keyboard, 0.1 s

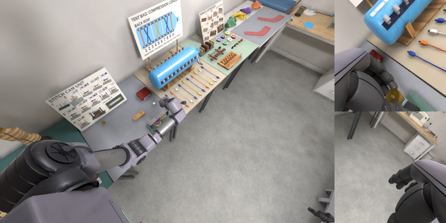R 509 587 -156, 0 100 0, 71 0 71, 96, tips 15 -12 123, 26 105 124, 5 106 125, -16 106 122, -40 102 103. L 2 788 454, 0 100 -1, 45 -1 -89, 19, tips 16 -29 124, 22 -63 126, 5 -62 125, -12 -43 56, -28 -40 51. Base. Head 45 62. Camera 916, 0 88 47, 100 0 0

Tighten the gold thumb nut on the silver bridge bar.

L> e7 x15 thumb 0 -2 -1 middle 0 2 -1
